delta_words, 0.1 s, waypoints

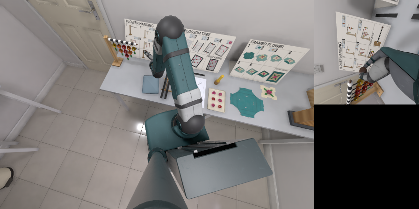R -87 619 680, -68 -23 69, 35 74 58, 10, tips 15 28 124, 15 61 126, 7 45 64. Base. Camera 836, 0 93 36, 100 0 0

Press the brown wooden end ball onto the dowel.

R left 20 up 28 away 30 tipnear 1 cw 2 tipleft 15 close 10t501508498i501492498m500500500 B500500499
